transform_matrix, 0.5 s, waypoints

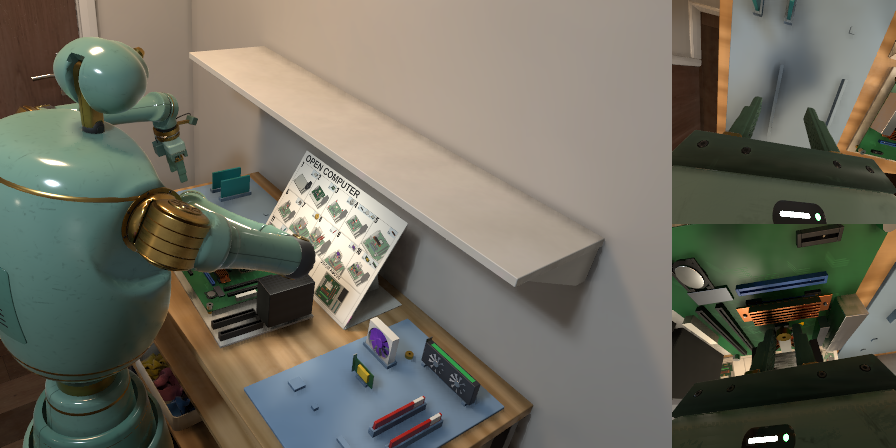R 394 -4 61, 46 -9 -88, 18 98 0, 24. L 487 325 147, 20 -4 -98, -23 -97 0, 60. Base. Camera -404 -942 964, 68 51 -53, 66 -75 11
right matrix: -0.870 0.179 0.459 0.394 0.157 0.984 -0.086 -0.004 -0.467 -0.002 -0.884 0.061; gripper: 0.024
left matrix: 0.953 -0.226 0.200 0.487 -0.222 -0.974 -0.044 0.325 0.205 -0.003 -0.979 0.147; gripper: 0.060
base: 0.000 0.000 0.000

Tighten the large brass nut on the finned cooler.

right matrix: -0.871 -0.149 0.468 0.395 -0.131 0.989 0.069 -0.007 -0.473 -0.001 -0.881 0.061
left matrix: 0.953 -0.226 0.200 0.487 -0.222 -0.974 -0.043 0.325 0.205 -0.003 -0.979 0.147
